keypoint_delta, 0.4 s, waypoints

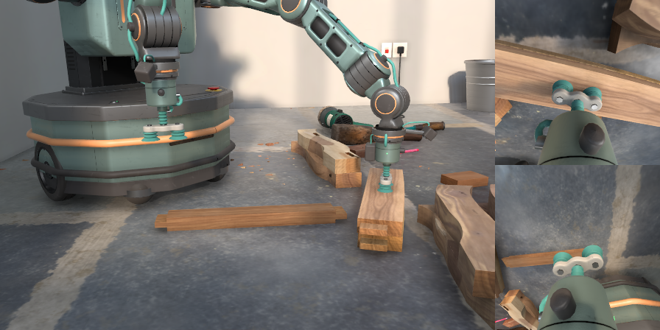R -151 158 786, 0 100 0, -98 0 -19, 40. L 300 317 965, 0 100 0, -32 -1 -95, 0. Camera 378, -1 26 97, 100 3 0

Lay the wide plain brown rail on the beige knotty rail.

R500500500500500500500500500 L500503499487500464513500540
